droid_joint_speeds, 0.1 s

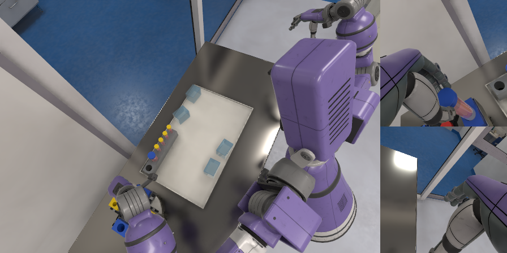R joints 6 65 66 115 71 -106 12, 323 -517 283, 0 0 -100, 96 -27 0, 96, tips 15 -12 123, 21 106 124, 4 106 125, -12 107 122. L joints 134 91 -92 114 77 -78 36, 443 423 265, 0 -1 -100, -98 -21 0, 27, tips 15 -25 124, 24 -67 125, 6 -66 125, -10 -43 56. Torso joints 465. Base. Camera 150 319 1030, 34 -25 -91, -76 -64 -11

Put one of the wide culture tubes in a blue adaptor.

[0.00, 0.00, 0.00, 0.00, 0.00, 0.00, 0.00, 0.00, 0.000, 0.000, 0.000, 0.000, 0.000, 0.000, 0.000, 0.000, 0.000, 0.000, 0.000, 0.000, -0.04, 0.01, -0.02, 0.02, -0.03, 0.05, 0.03, 0.87, 0.000, 0.000, 0.000, 0.000, 0.000, 0.000, 0.000, 0.000, 0.000, 0.000, 0.000, 0.000, 0.000, 0.000, 0.000, 0.00]
